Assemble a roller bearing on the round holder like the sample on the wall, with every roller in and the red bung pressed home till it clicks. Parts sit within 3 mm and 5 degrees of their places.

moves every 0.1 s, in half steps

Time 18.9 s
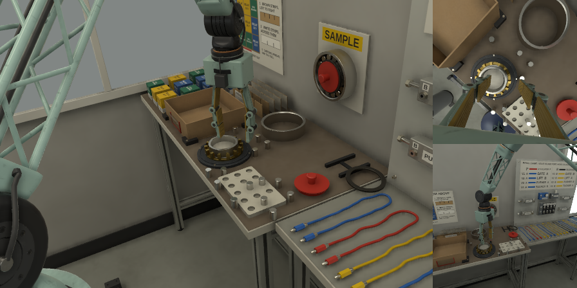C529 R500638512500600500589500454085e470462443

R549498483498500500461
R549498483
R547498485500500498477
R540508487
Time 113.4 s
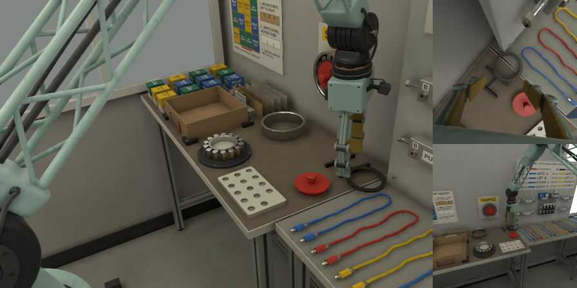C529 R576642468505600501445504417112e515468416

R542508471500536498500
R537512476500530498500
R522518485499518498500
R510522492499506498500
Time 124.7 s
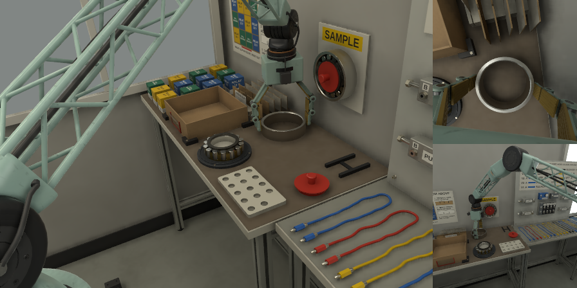C529 R542652544500600500600500507150e494501459

hold
hold
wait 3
R500484500
R500464500
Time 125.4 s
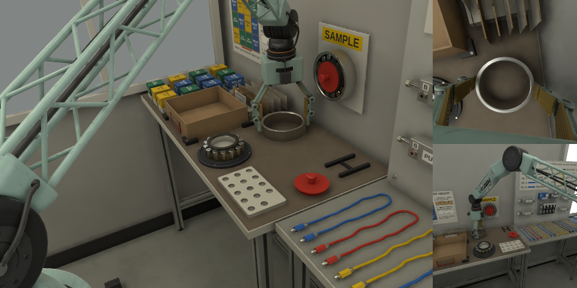C529 R541652544499600500600501507149e494501459

R491432494
R474410488
R445416472
R422446458
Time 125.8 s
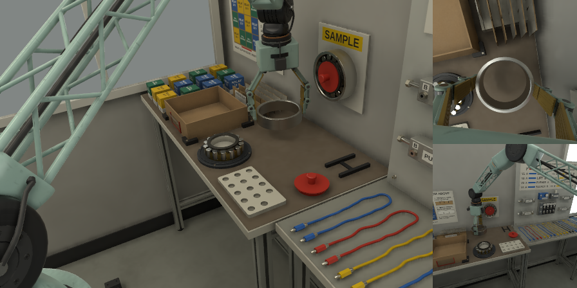C529 R536638540500600501600499507149e488487454

R407476451
R403488450
R403490450
R403490450
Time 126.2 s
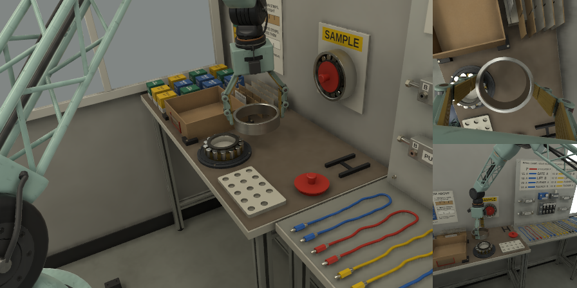C529 R519636531502600502600498507149e477472449

R406490448
R406492448
R414492454
R429494464
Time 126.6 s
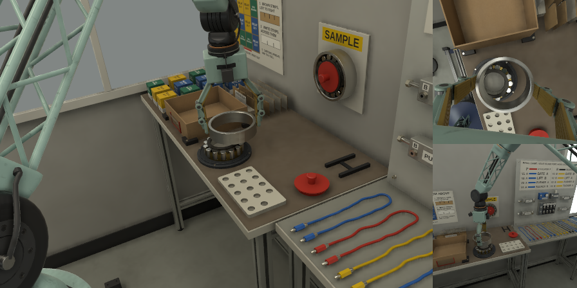C529 R499636520501600502600498507149e466462445

R456502477
R478508488
R493506496
R500500500
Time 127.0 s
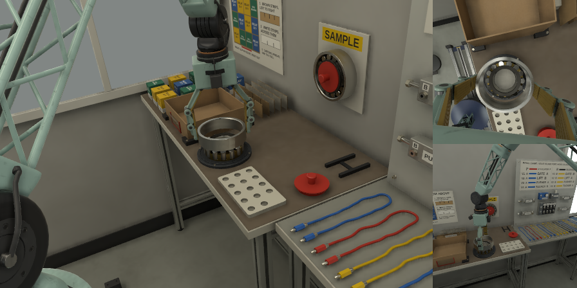C529 R490638515500600500600500507149e464462445

hold
hold
hold
R500500498
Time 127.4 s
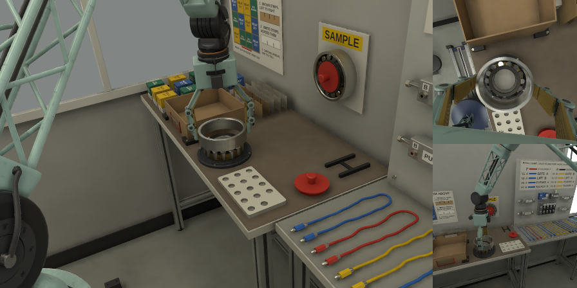C529 R490639515500600500600500507149e464462445

R500506498
R500512500
R498512500
R498518500
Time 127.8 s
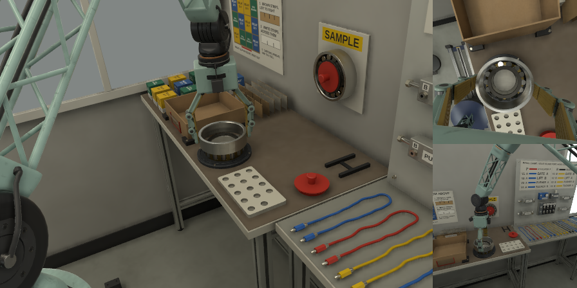C529 R490642515500600500600500507149e465464447

R500522498
R500522500
R500518500
R500510500
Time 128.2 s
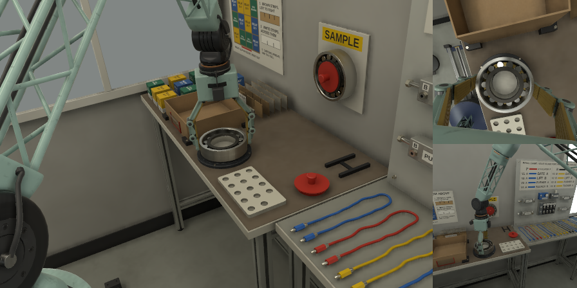C529 R490649515500600500600500507149e466468450

R500502500
hold
hold
hold
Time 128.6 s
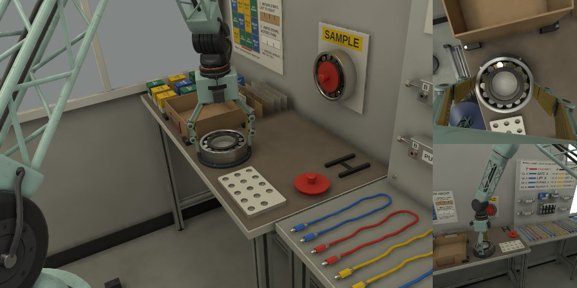C529 R490650515500600500600500507149e466469451

R500500498500500500513
hold
hold
R498502500
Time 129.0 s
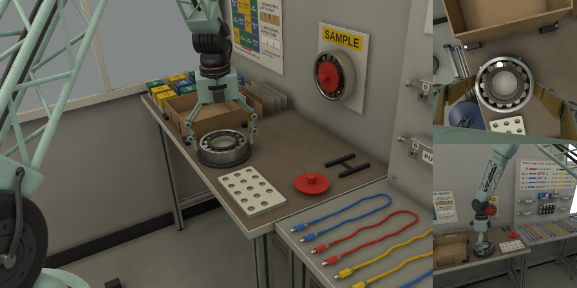C529 R490650515500600500600500507163e466469451

hold
hold
hold
R500484500
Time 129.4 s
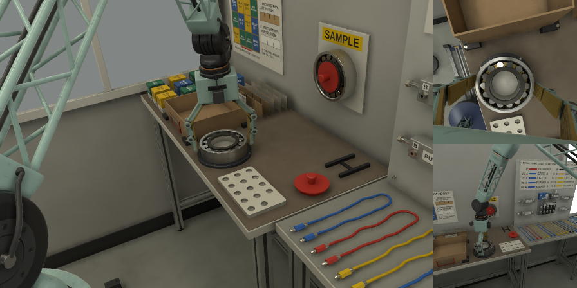C529 R490650515500600500600500507163e466469451

R502466499500500500497
R506440493
R516430485500500500480
R540448462
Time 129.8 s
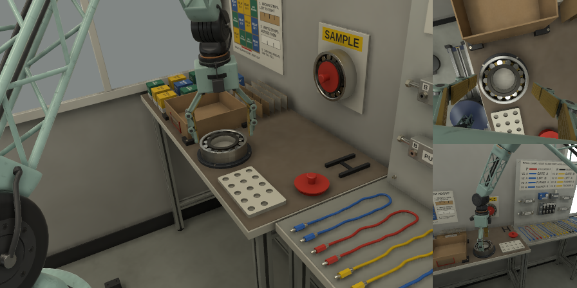C529 R491641514500600501600500507157e465462445

R562482439498500501475
R575502428498500501500
R576502426498500501475
R576498424498500500500
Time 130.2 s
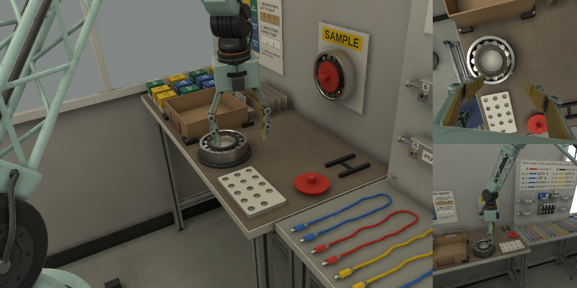C529 R504637502500600501600500507123e475458436

R578500426498500500475
R576500426
R576500426499500498476
R575502428
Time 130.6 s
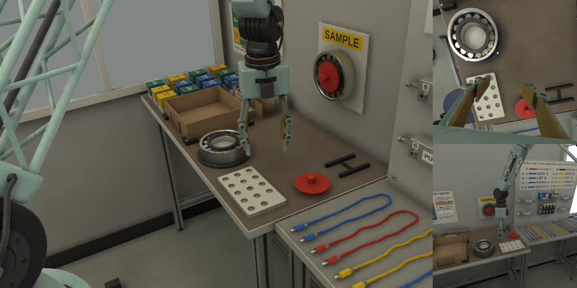C529 R523637484499600501600501507083e486455427

R574500425497500497476
R575500428
R575500430496500499480
R567500436
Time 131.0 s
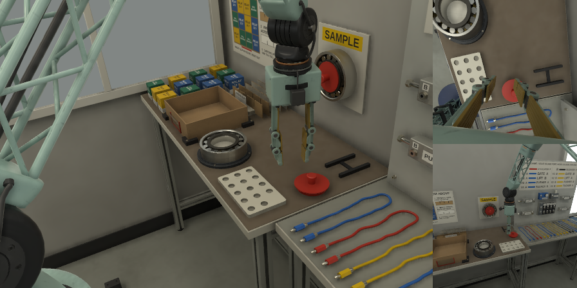C529 R539636469499600501600501507050e496455418

R556502446499500498494
R536506463
R521510480
R508510494
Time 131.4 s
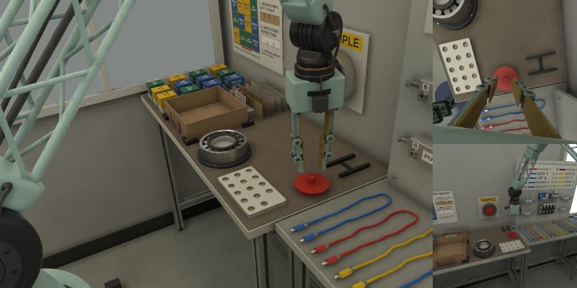C529 R548638461499600501600501507044e503455413

R500506498
hold
hold
R500500500
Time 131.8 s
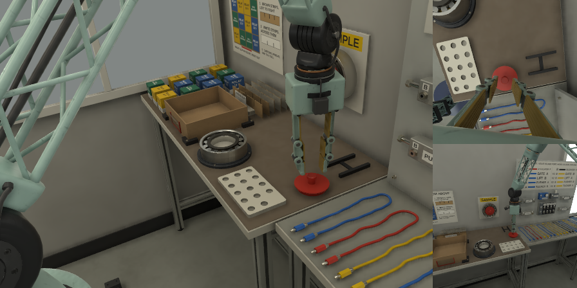C529 R548639461500600500600500507044e503456414

hold
R500502500
R500510500
R500522502
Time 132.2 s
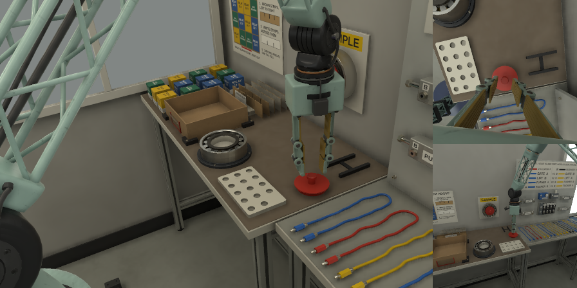C529 R548640460500600500600500507044e503456414

R501534502
R502538500
R500532500
R498522500
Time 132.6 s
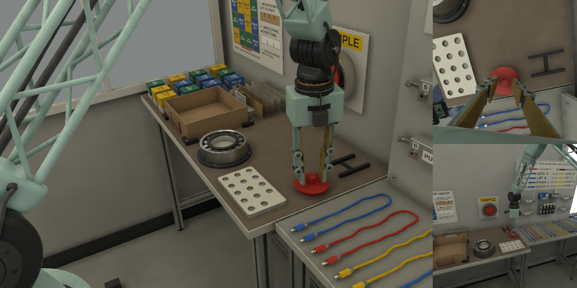C529 R549647461500600500600500507044e506461417

R500510500
hold
hold
R498500500500500500472
R500500500
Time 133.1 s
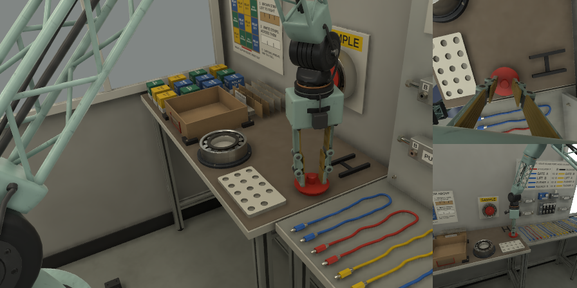C529 R548648461500600500600500507044e506462418

hold
hold
hold
hold
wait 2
